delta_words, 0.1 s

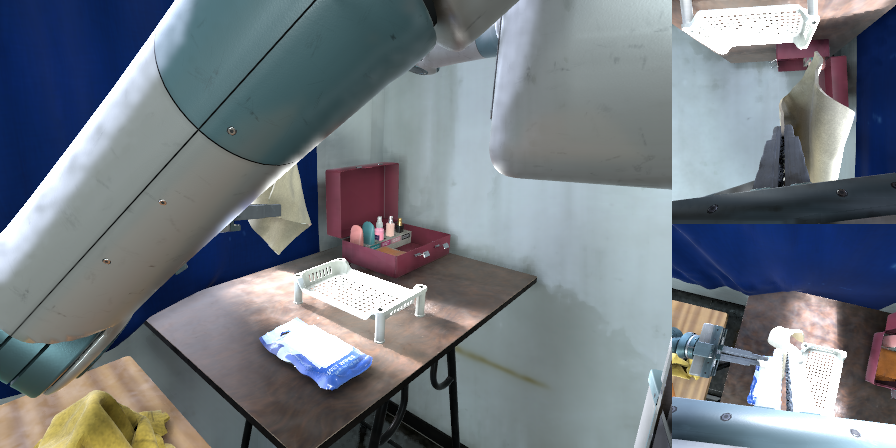R -111 -2 841, -27 96 13, 63 7 78, 6. L -124 191 778, 68 12 72, -73 9 67, 3. Base. Camera 461, 0 27 96, 100 -1 0

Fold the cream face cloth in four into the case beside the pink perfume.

R down 6 away 2 tipnear 5 cw 8 open 1 L left 14 up 3 near 12 tipnear 4 tipleft 4 close 3 B500500500
